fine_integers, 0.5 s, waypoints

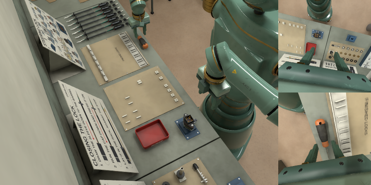R 314 -528 852, 0 5 -100, 100 -4 0, 44. L 387 159 1146, -1 0 -100, 1 100 0, 64. Base. Camera 793 514 1919, -22 -52 -82, -89 45 -5
31366,-52829,85187,-22447,-21480,-531,4363,38671,15886,114560,-157,-31328,-27,6387,0,0,0

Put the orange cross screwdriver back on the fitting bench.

31360,-52834,92725,-22435,-21471,-513,4362,38667,15907,114563,-158,-31330,-24,6387,1,2,-1
